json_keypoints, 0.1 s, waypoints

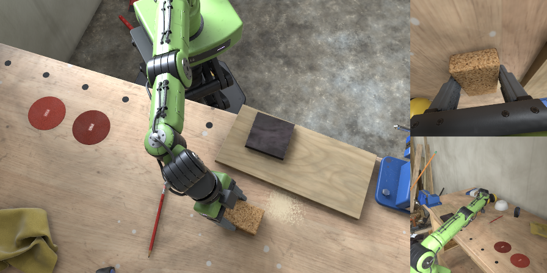R 630 -137 25, 39 35 -85, -66 75 0, 65. Camera 746 -273 923, -33 17 -93, 45 90 0
{"arm": {"points": [582.7, -179.3, 127.4, 658.0, -169.2, 25.3, 602.3, -105.4, 25.7]}}

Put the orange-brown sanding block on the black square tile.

{"arm": {"points": [572.6, -166.1, 161.7, 643.2, -150.5, 59.7, 596.9, -97.6, 60.0]}}
